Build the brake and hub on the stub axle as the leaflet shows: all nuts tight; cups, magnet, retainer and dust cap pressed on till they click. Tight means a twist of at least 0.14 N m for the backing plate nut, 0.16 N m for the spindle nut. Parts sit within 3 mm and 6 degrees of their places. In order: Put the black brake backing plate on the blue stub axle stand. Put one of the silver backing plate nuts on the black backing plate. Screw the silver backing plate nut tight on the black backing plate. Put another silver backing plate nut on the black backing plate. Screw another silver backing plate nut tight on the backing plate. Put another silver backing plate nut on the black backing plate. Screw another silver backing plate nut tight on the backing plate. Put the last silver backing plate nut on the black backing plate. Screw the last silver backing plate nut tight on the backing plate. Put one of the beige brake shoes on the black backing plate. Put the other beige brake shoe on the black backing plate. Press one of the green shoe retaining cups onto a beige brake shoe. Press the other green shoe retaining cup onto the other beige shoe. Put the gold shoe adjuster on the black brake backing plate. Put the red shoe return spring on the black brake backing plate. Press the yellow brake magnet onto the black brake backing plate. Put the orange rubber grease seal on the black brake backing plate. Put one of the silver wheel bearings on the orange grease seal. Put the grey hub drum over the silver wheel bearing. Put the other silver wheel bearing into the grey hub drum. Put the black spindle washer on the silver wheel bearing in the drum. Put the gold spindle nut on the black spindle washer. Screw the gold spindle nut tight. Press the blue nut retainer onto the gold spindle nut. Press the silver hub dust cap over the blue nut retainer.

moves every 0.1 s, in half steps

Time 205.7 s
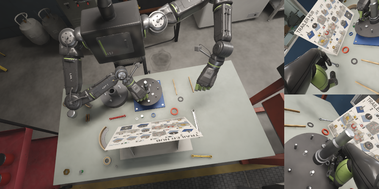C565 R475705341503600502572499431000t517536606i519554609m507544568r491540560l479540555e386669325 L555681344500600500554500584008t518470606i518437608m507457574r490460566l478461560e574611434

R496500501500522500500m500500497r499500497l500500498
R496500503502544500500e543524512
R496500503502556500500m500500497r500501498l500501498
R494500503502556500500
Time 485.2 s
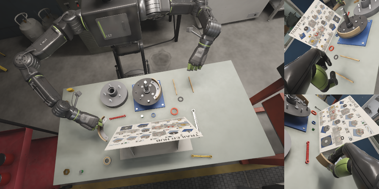C565 R413694302508600496593491465000t514540623i524553625m507554625r490543556l478541551e337626363 L549681375500600500554500584008t518469606i518437608m507457574r490460566l478461560e566654465

R536472617497500496500
R536476617
R538478618499500496500e481462526
R544478614499500496500e492472515
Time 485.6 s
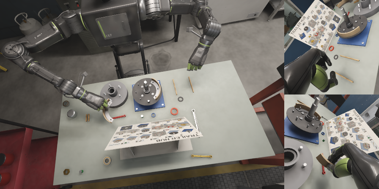C565 R420689327509599493593489464000t514540623i524553625m506554625r490543556l478542551e331618370 L549681375500600500554500584008t518469606i518437608m507457574r490460566l478461560e566654465

R555480610499500496500
R571484596
R587486579498500498500
R599490559499502496500
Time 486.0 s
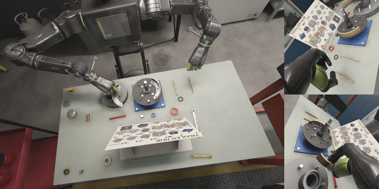C565 R435686347511599491592487464000t514540623i524553625m506554625r490543556l478542551e335619366 L549681375500600500554500584008t518469606i518437608m507457574r490460566l478461560e567654465

R609492546499502496500
R606498538497502496500e602532430
R595504532e602528442
R567516525
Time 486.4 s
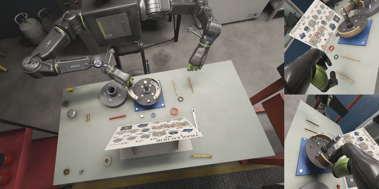C565 R458686356512599489592484463000t514540623i524553625m506554625r490543556l478542551e356626352 L549681375500600500554500584008t518469606i518437608m507457574r490460566l478461560e566654465

R540524517
R515516508
hold
hold
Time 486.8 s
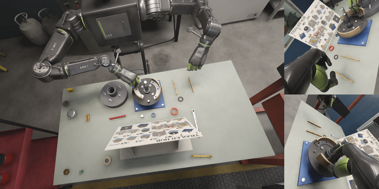C565 R464690358513599489592484463000t514540623i524553625m506554625r490543556l478542551e363631349 L549681375500600500554500584008t518469606i518437608m507457574r490460566l478461560e566654465

hold
hold
hold
hold
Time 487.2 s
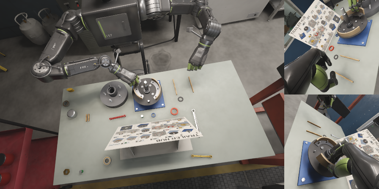C565 R464690358513599489592484463000t514540623i524553625m506554625r490543556l478542551e363631349 L549681375500600500554500584008t518469606i518437608m507457574r490460566l478461560e566654465

R498498500
Rt509544470m497474481
hold
hold
R489504495496500498500
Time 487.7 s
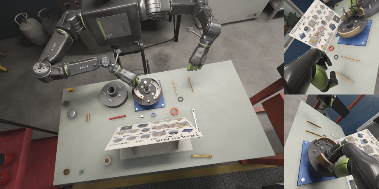C565 R464690357513599489592484463000t514540623i524553625m507554625r490543556l478542551e363631349 L549681375500600500554500584008t518469606i518437608m507457574r490460566l478461560e566654465

R481512490494500497500
R483514492
R492510499
R498506502
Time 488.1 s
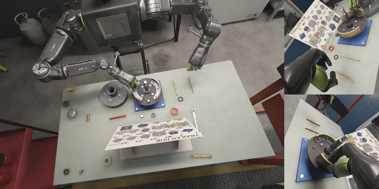C565 R461693356514598487591482464000t514540623i524553625m507554625r490543556l478542551e359634351 L549681375500600500554500584008t518469606i518437608m507457574r490460566l478461560e566654465

R500508502
hold
hold
hold
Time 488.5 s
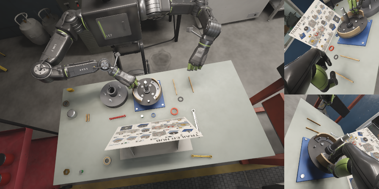C565 R461695356514598487591482464000t514540623i524553625m507554625r490543556l478542551e360635351 L549681375500600500554500584008t518469606i518437608m507457574r490460566l478461560e566654465

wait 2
R498500502
R498506502
R498510502
R498510502
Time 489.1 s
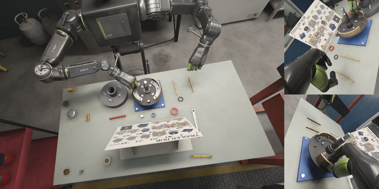C565 R461696356514598487591482464000t514540623i524553625m507554625r490543556l478542551e360636351 L549681375500600500554500584008t518469606i518437608m507457574r490460566l478461560e566654465

R498510502
R498510502
Rm497473480
hold
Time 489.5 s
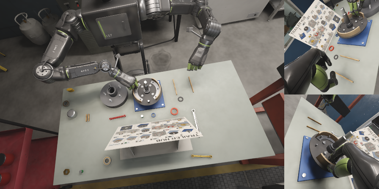C565 R461698356514598487591482464000t514540623i524553625m507554625r490543556l478542551e360638351 L549681375500600500554500584008t518469606i518437608m507457574r490460566l478461560e566654465

hold
Rt505525489i497486494m499485492
R496498501t501500500i500500501m500499500
R496496500t500498500i500502500m501502500
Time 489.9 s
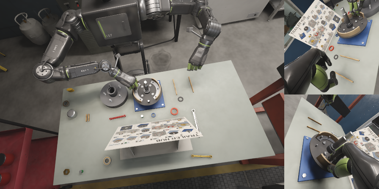C565 R461698356514598487592482464002t513538624i525554626m504555626r490543556l478542551e360638351 L549681375500600500554500584008t518469606i518437608m507457574r490460566l478461560e566654465

R496494499t501497499i500504499m503503499
R496480501t501493500i500509499m501508499r500499502l500499501
R498466502t501492500i500510499m501508499r500496504l501497503e499472496
R498460502t501495501i499506500m501505500r500499505l500499503e501466496
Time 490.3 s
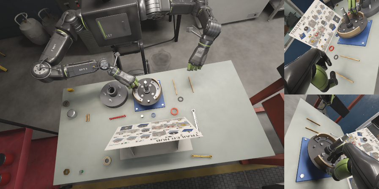C565 R461693355514598487591482464017t515530623i524563625m506563624r490541559l478540553e359635351 L549681375500600500554500584008t518469606i518437608m507457574r490460566l478461560e566654465

R498458504t500499501m500501501r500499503l500500504e502462496
R498454502r500501504l501499505 Le500500498
R498450502i500499500r500500504l501500503
R498450502l500500502
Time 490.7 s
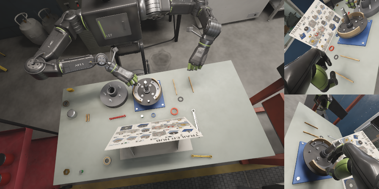C565 R461683355514598487591482464018t515530624i524563625m506563626r490541564l479540557e359626350 L549681375500600500554500584008t518469606i518437608m507457574r490460566l478461560e566654465

R498462502r500500502l500500502
R498474502
Rr500499501
Rr500499501
hold
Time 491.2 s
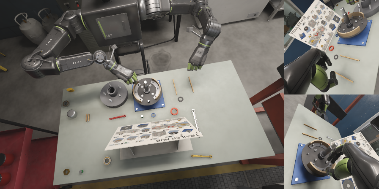C565 R461679356514598487591482464017t515530624i524563625m506563626r490540566l478540559e359622351 L549681375500600500554500584008t518469606i518437608m507457574r490460566l478461560e566654465

B501500500
B508496500
B520489500
B533481500
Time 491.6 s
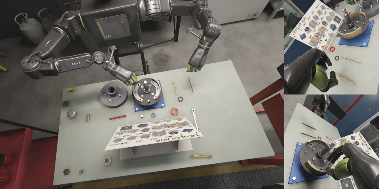C565 R460679352514598486591482464017t515530624i524563625m506563626r490540566l478540559e357622347 L548681371499600499554501584008t518469606i518437608m507457574r490460566l478461560e565654461

B542476500
B547474500
B545475500
B538479501
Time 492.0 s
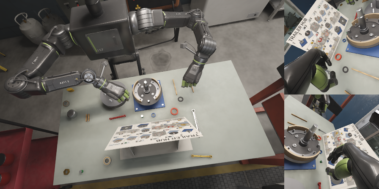C565 R450680328514598488591482463017t515530624i524563625m506563626r490540566l478540559e349622327 L538681347500600501554499584008t518469606i518437608m507457574r490460566l478461560e557654441

B527485501
B513493500
hold
hold
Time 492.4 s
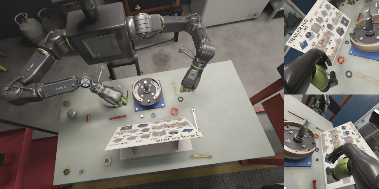C565 R448679324514598487591482464017t515530624i524563625m506563626r490540566l478540559e346622318 L536681343500600500554500584008t518469606i518437608m507457574r490460566l478461560e553655434

hold
hold
hold
hold
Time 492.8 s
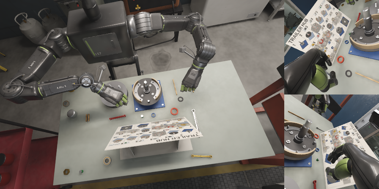C565 R449679324514598487591482464017t515530624i524563625m506563626r490540566l478540559e346622319 L537681343500600500554500584008t518469606i518437608m507457574r490460566l478461560e554654433

hold
hold
R484488486
R467482460500504500500t500494500i500506500m500506500
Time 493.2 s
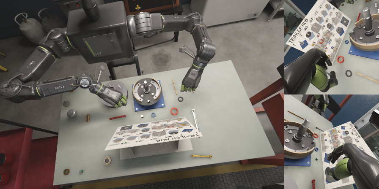C565 R447678321514598487591482463018t515530624i524563625m506563626r490540566l478540559e345621320 L537681343500600500554500584008t518469606i518437608m507457574r490460566l478461560e554654433

R446496431500510502500t500491500i500509500m500509500
R434516415501516506500m500508500
R431528409501518506500
R431530409501518506500e469500520
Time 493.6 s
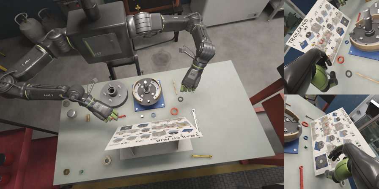C565 R434682303509599487587486453035t515522624i524572625m506572626r490540566l478540559e334620325 L537681343500600500554500584008t518469606i518437608m507457574r490460566l478461560e554654433

R431532411501518506500e476498517
R431530409499518506500e480500514
R431530409501518506500
R431530409501518506500
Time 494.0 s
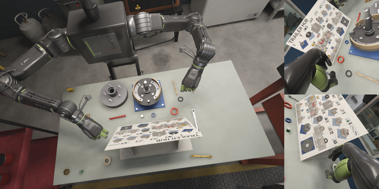C565 R419689282502599487581491442035t515522624i524572625m506572626r490540566l478540559e330620328 L537681343500600500554500584008t518469606i518437608m507457574r490460566l478461560e554654433

R429532408501520506500
R429532410501520506500
R431530411501518506500
R431532411501518506500
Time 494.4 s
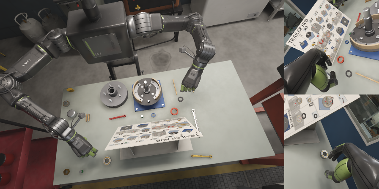C565 R404696262496599489572495431035t515522624i524572625m506572626r490540566l478540559e331622327 L537681343500600500554500584008t518469606i518437608m507457574r490460566l478461560e554654433

R431532409501518504500e524514483
R431532411501518504500
R434534415501518506500
R441538426501516506500 L498498502
